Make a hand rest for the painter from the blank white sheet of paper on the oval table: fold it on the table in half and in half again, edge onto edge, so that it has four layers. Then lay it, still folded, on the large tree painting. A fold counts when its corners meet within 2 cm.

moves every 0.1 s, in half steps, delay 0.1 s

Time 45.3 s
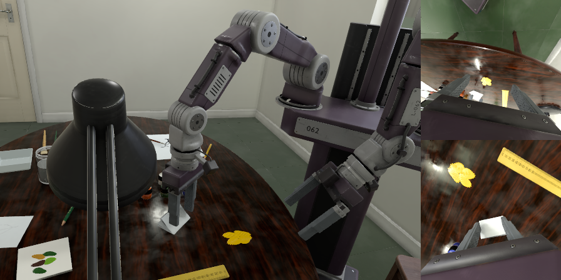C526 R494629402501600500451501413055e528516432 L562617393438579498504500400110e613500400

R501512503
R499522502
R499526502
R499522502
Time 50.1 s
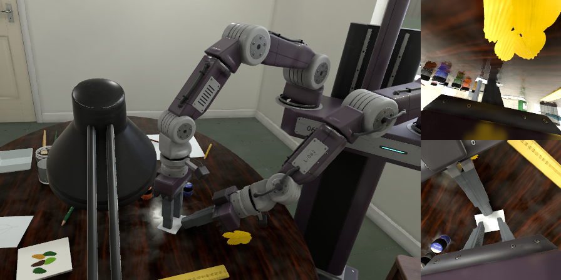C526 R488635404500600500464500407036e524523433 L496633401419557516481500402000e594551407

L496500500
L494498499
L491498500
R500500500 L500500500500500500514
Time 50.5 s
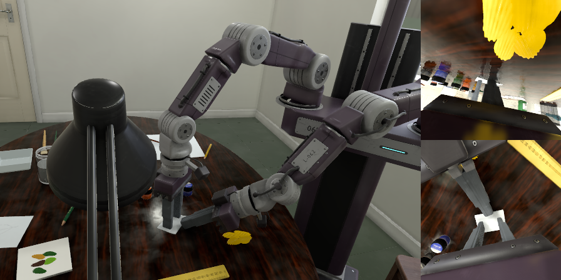C526 R488635404500600500464500407036e524523433 L496633401420557516481500402000e594551407

L500500500500500500505
hold
hold
hold
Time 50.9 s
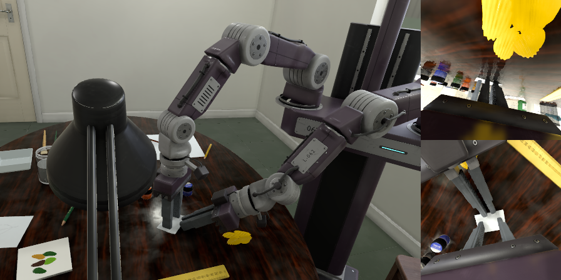C526 R488635404500600500464500407036e524523433 L495633401420558516481500402000e594551407

R502502501 L501496503
R500506500 L501492503
R500508500
L502496501
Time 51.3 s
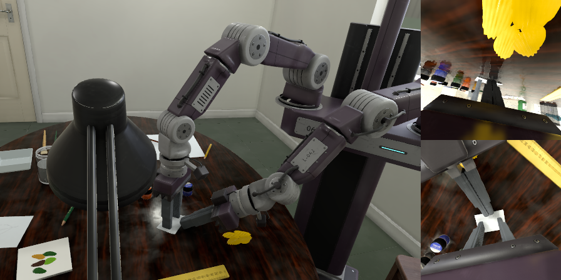C526 R488635404500600500464500407036e524524433 L495633401420558516481500402000e594550407

R500510500 L496498500
L488500501
L491502500
L496504498
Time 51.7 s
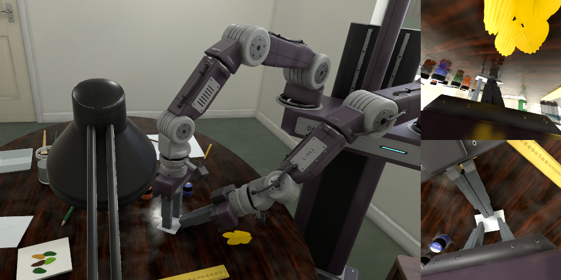C526 R488635404500600500464500407036e524524433 L494633401420557516481500402000e594552407

L500506500
R502510501 L500506500
R503510499
hold
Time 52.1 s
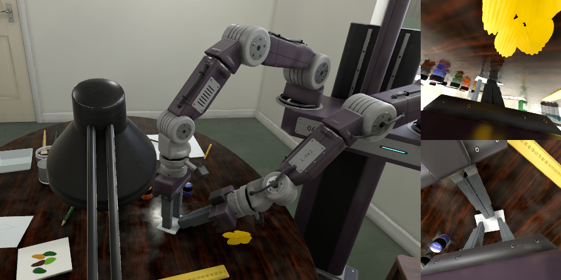C526 R488635404500600500464500407036e524524433 L494633401420557516481500402000e594553407

R505510498
hold
R508510497
hold
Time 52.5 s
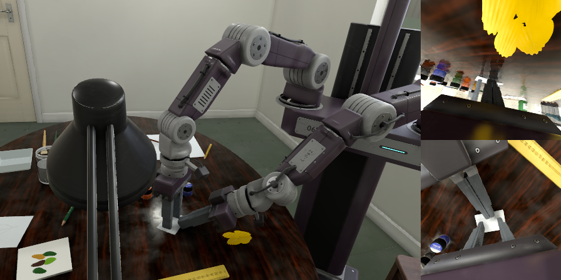C526 R488635404500600500464500407036e524523433 L494633401420557516481500402000e594553407

R511510496
hold
hold
hold
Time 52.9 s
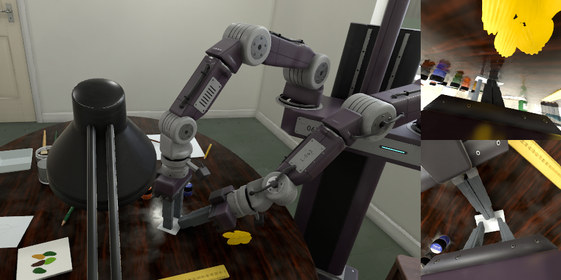C526 R488635404499600500464500407036e524523433 L494633401420557516481500402000e594553407

R510510498
R511510496
R512510497
R512510497
R512510497
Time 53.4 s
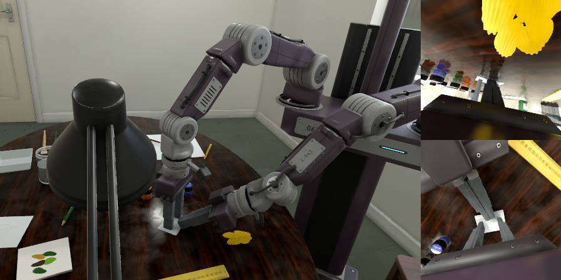C526 R489635404499600500464500407036e525523433 L494633401420557516481500402000e594553407

R512510497
hold
hold
R511510496
R512510497
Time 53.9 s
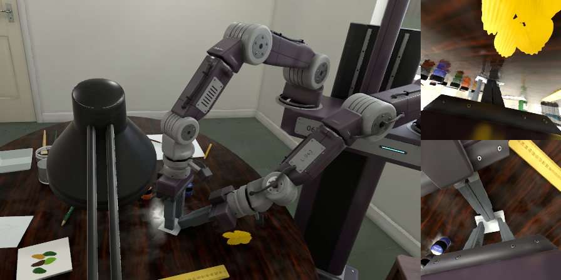C526 R489635404499600500464500407036e525523432 L494633401420557516481500402000e594553407

R513510495
R513510495
hold
hold
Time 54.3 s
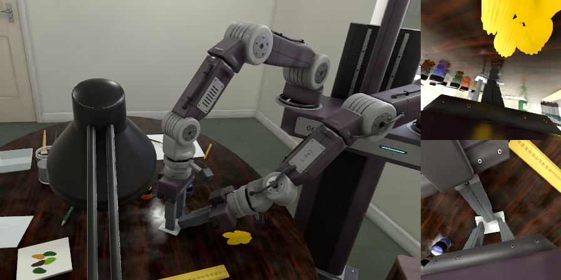C526 R490635403499600500464500407036e525522432 L494633401420557516481500402000e594553407

R507506499
R504502502
R502494501
R502484501
R502470501
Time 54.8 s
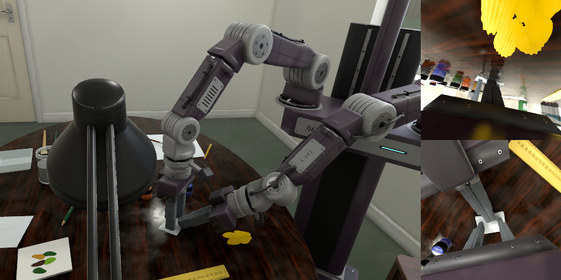C526 R490635403500600500464500407036e525521433 L494633401420557516481500402000e594553407

R504462500500500500540
R505460498500500500540
R508464497500500500540
R507478499500500500533
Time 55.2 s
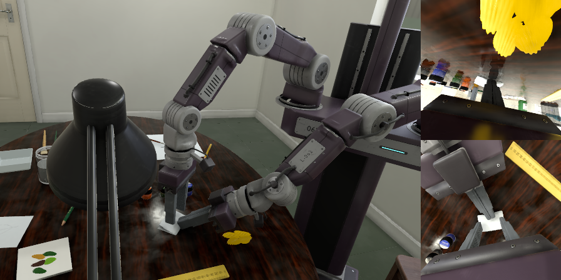C526 R490627403499600500464500407076e527515434 L494633401420557516481500402000e594553407

hold
hold
hold
hold
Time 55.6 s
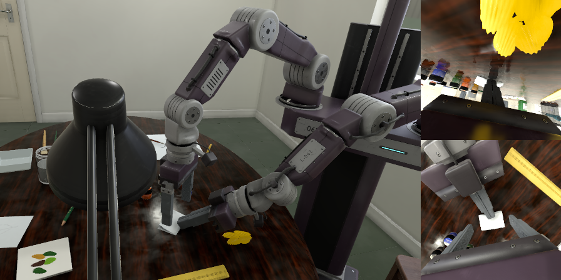C526 R491625403500600500464500407096e527514434 L494633401420557516481500402000e594553407

hold
hold
hold
R500500500
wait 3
L504500502
L505494503
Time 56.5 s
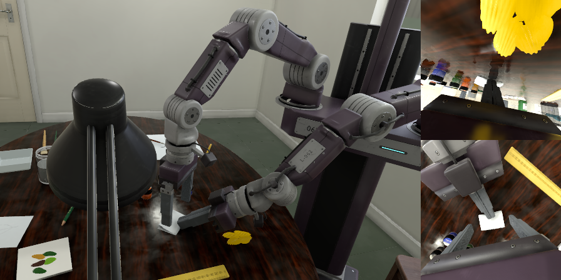C526 R491626403500600500464500407096e527515434 L494633401420557516481500402000e594553407

L511488501
L521480497500500500523
R502508501500502500500 L547472494503498495500
R499522502 L571464490503496488540
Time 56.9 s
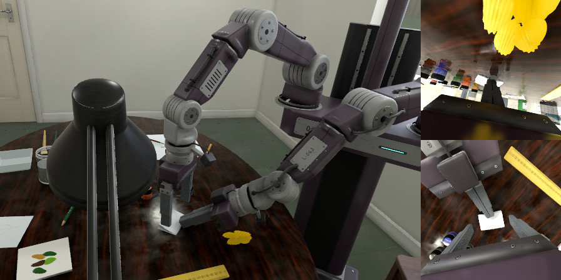C526 R491626403500600500464500407096e527515434 L497631400420558516481501402018e594544406

R496526503500502500500 L590462488503494484528
R497526501500504500500 L603466489503492484540
R497522501 L613472490502492486500
R502520501 L618476490501492485529
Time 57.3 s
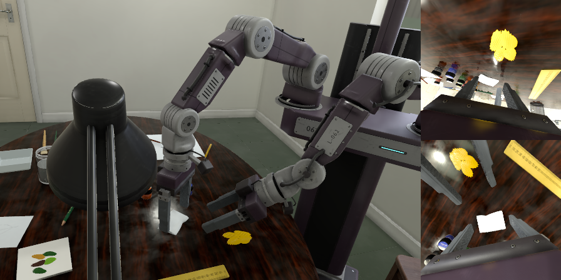C526 R490632403500600500461500408096e525520433 L516624397425566512487504401082e598522403

R502514501 L620478491499490484500
R502508501 L621482494498488486500
R502502501 L617486492497488488500
L611488491495490487500
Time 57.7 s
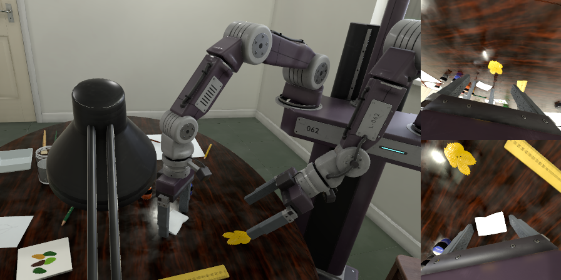C526 R489635403500600500461500408096e525522432 L541619395431573505496504400110e606508401

L603490494495492487500
L588492496494492488500
L555494497497494492500
L521498499
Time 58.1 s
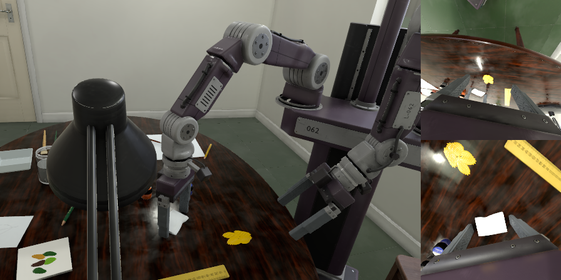C526 R490635403500600500461500408096e525522432 L561617394437578498503500400110e612501400

hold
hold
R502500501499500502486
R502502501499500502473
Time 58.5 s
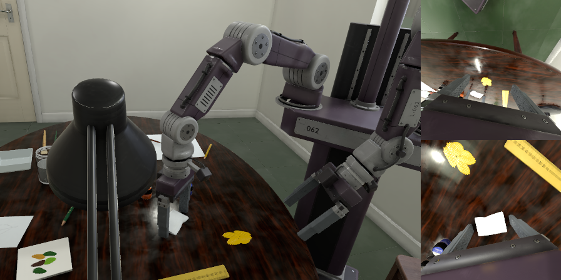C526 R489635403500600500461500408096e525522433 L562617393438579498503500400110e612501400

hold
hold
hold
hold
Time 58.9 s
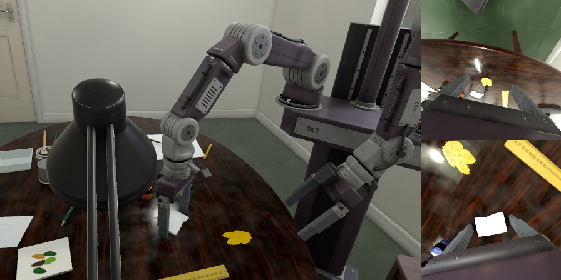C526 R489636403500600500461500408076e525522432 L562617393438579498503500400110e612501400

hold
hold
R502492501
R502482501
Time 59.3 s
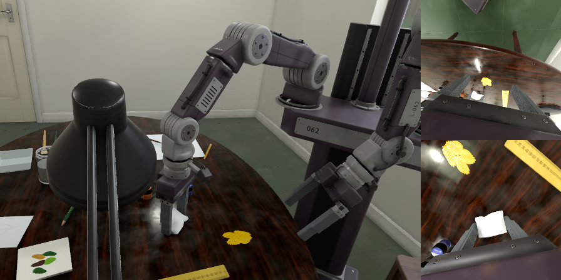C526 R489635403500600500461500408069e525522433 L562617393438579498503500400110e612501400

R503466499
R504456500
R504468502
hold
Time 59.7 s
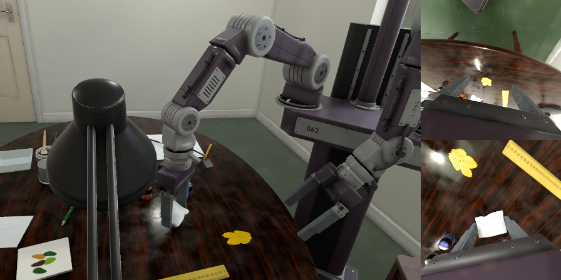C526 R490628403499600499461499408069e526517434 L562617393438579498503500400110e612501400

R502498501
hold
R502492505
R501468529500504500500
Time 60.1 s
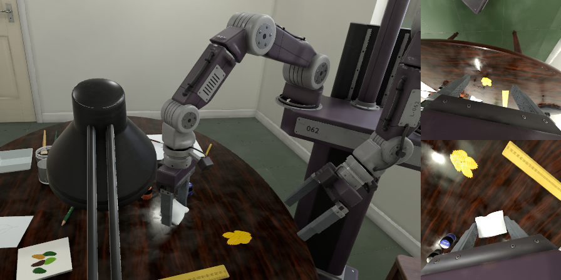C526 R489628403500600500461500408069e526517434 L562617393438579498503500400110e612501400

R498444559500510500500
R496442591500516500500
R496456615502522496500
R495470631504528495500 L502498501
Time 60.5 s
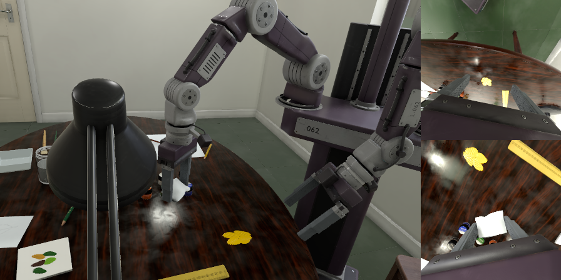C526 R488617421500600499451499413069e526504445 L562617394438579498503500400110e612501400

R495478640504532495500
R494486646504534497500
R494492652503536499500
R495498653503540499500
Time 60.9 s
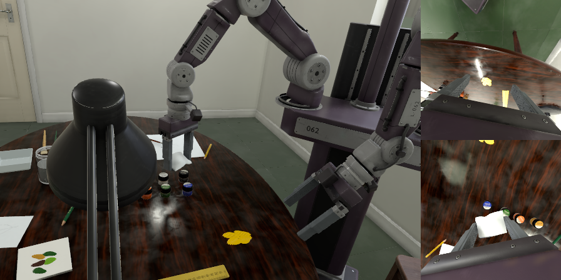C526 R487614451502600500431501427069e524497462 L562617393438579498503500400110e612501400

R494504652502542501500
R493510648503540504500
R495518644503540504500
R495528635503536504500
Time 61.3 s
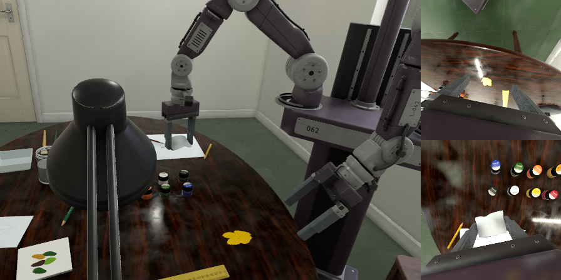C526 R485617483501600499413500451069e522497481 L562617394438579498503500400110e612501400

R496538624505532504500
R496554600504526502500
R498566574503518499500
R498558541
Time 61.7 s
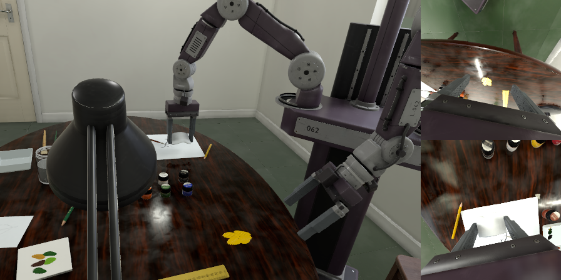C526 R484628504500600499405500469069e518507495 L562617394438579498503500400110e612501400

R499540515
R502524501504502502500
R503514499
R502506501
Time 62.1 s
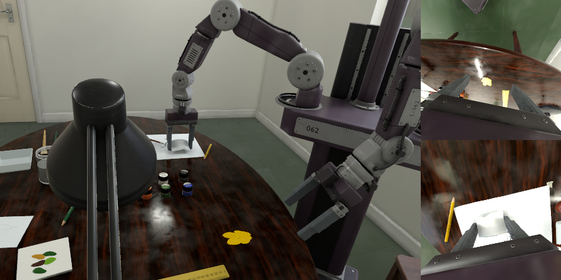C526 R484635506500600500405500470069e516512496 L562617393438579498503500400110e612501400

hold
hold
hold
R503498499500500500525
hold
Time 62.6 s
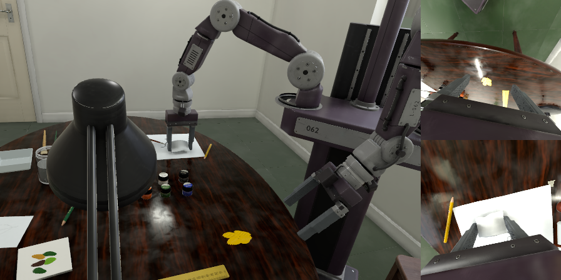C526 R484635506500600500405500470069e516512496 L562617394438579498503500400110e612501400

hold
hold
R500496500
R500484500
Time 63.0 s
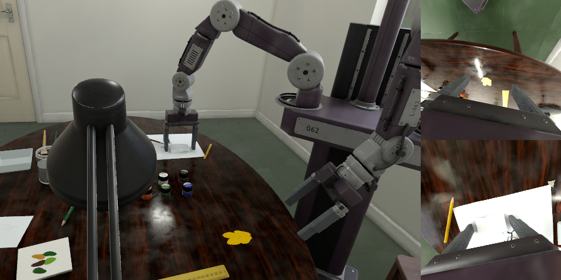C526 R484635506500600500405500470094e516512496 L562617394438579498503500400110e612501400

R503474499
R503480499
hold
hold
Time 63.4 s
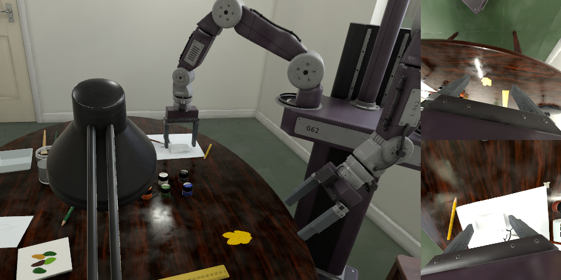C526 R484632506500600500405500470094e517509496 L562617393438579498503500400110e612501400

hold
R505468503500500500504
R509436504500500500508
R516424508
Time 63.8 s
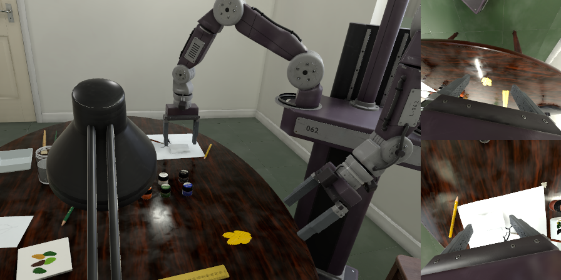C526 R485625506500600500405500470102e520504495 L562617394438579498503500400110e612501400

R525428512500500500504
R533436518
R540442524498500499504
R547448527
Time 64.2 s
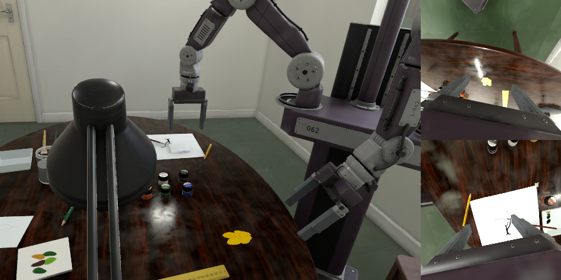C526 R491611510499600500405499470110e529493496 L562617394438579498503500400110e612501400

R549456528
R532474517
R513490506
hold
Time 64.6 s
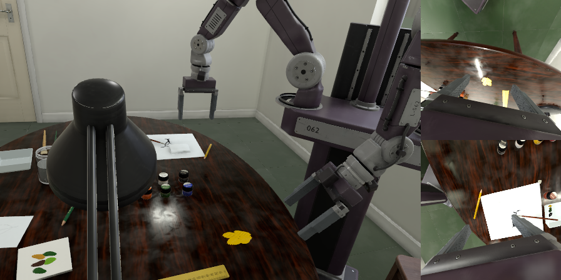C526 R498605514499600500405499470110e535488497 L562617394438579498503500400110e612501400

hold
hold
hold
hold
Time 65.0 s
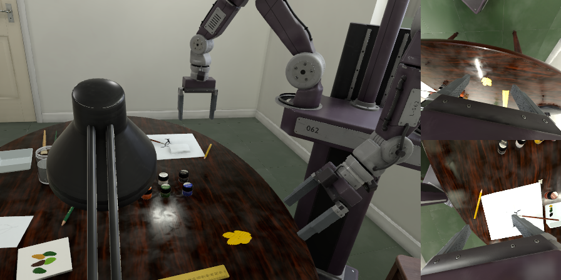C526 R497605514500600500405500470110e535488497 L562617394438579498503500400110e612501400

hold
hold
hold
hold
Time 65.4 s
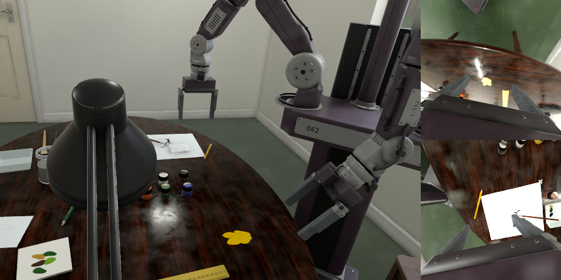C526 R497605514500600500405500470110e535488497 L562617394438579498503500400110e612501400

hold
hold
hold
hold
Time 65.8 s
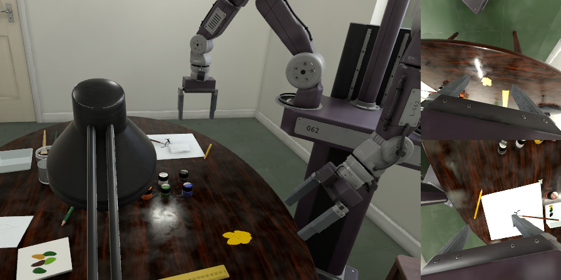C526 R497605514500600500405500470110e535488497 L562617394438579498503500400110e612501400

done
